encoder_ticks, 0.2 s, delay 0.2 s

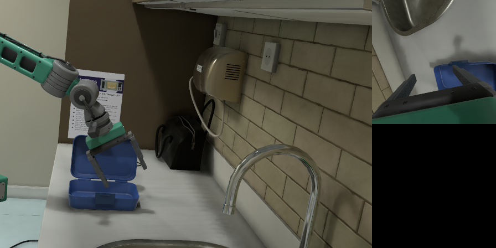R joints -26 -2 28 91 -11 33 -100, 544 305 121, 37 36 -86, -60 -61 -52, 110. Torso joints 505. Camera 1334 -703 575, -50 84 -22, 83 54 14
1748,2021,2362,3083,1919,2429,911,110,505

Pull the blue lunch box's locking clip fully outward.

1744,2034,2380,3090,1926,2392,904,110,505
